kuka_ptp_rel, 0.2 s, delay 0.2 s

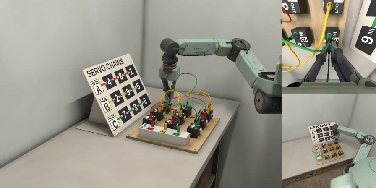R joints 60 113 -82 105 -73 99 -43, 689 -67 96, 0 -18 -98, 100 0 0, 9. Torso joints 599. Base. Camera 175 1448 604, 38 -87 -30, -91 -41 3

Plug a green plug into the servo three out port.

PTP_REL {A1 -0.08, A2 -0.16, A3 -0.23, A4 0.24, A5 -0.18, A6 -0.22, A7 0.25}
GRIP(4.9)
